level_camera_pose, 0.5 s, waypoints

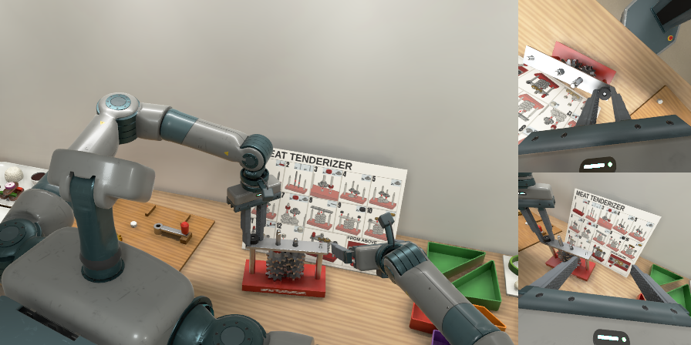R 270 941 1074, -14 54 83, 99 0 17, 128. L 9 1018 1189, 0 100 0, -87 0 -50, 28. Base. Camera 1169, 1 57 82, 100 -2 0
R567735518486554583599500517128 L502755547500600500413500450028 B500500500

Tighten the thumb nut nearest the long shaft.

L502755547500600500426500567023
